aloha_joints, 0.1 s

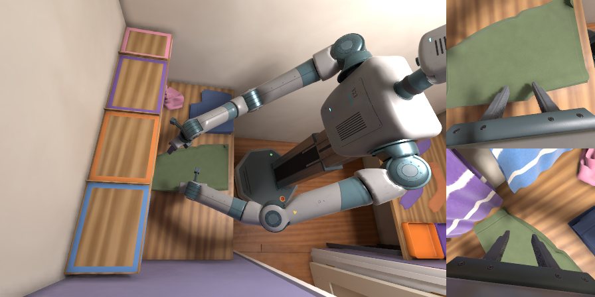R joints 42 2 -30 65 11 -86 81, 768 -108 140, 31 -5 -95, -78 -58 -23, 60. L joints 57 12 -79 46 79 -64 -72, 696 81 46, -5 -26 -97, -98 18 0, 63. Torso joints 940. Base. Camera 768 282 1202, -22 -31 -92, -97 17 17
[0.993, 0.215, -1.379, 0.794, 1.378, -1.122, -1.250, 0.49, 0.731, 0.033, -0.529, 1.128, 0.191, -1.497, 1.418, 0.47, 0.940, 0.000, 0.000, 0.000]

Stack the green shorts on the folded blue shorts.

[0.994, 0.216, -1.379, 0.797, 1.377, -1.123, -1.248, 0.49, 0.667, -0.047, -0.358, 1.117, 0.072, -1.574, 1.619, 0.47, 0.939, 0.000, 0.000, 0.000]
